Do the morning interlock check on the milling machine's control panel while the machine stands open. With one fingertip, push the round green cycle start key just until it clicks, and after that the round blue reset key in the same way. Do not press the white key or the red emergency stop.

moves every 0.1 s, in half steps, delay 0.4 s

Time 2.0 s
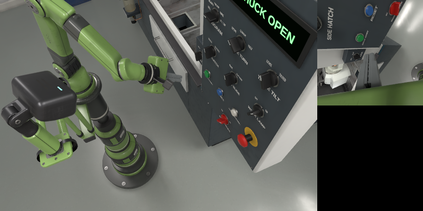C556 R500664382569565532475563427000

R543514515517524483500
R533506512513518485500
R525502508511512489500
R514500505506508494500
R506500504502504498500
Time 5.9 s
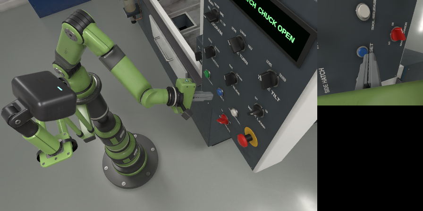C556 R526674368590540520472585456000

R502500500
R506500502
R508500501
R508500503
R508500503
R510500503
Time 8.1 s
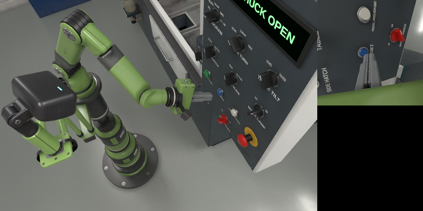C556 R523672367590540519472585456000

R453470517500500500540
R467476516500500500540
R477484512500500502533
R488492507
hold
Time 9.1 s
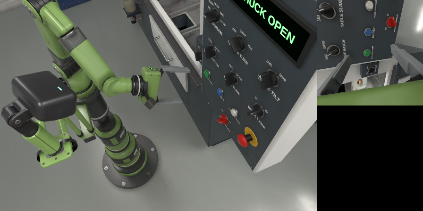C556 R499661372590540519471585455104

hold
hold
hold
hold
hold
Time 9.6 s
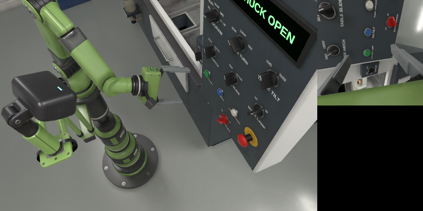C556 R499661372590540519472585455104

hold
hold
hold
hold
hold
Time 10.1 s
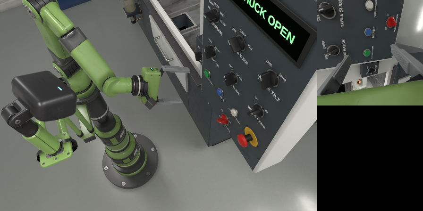C556 R499661372590540519472585455104

done
